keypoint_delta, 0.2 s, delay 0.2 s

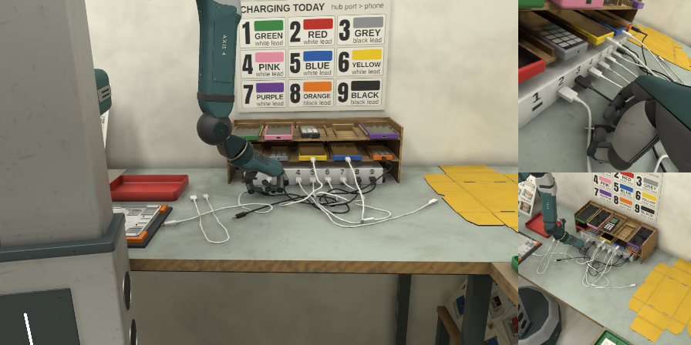R 9 355 1001, -2 93 36, 100 0 5, 9, tips 18 30 107, 18 64 108, 7 43 74. Base. Camera 1178, -1 29 96, 100 3 0

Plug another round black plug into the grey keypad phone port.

R500507501494499498503499499t500500499i500501500m500500500 B500500500
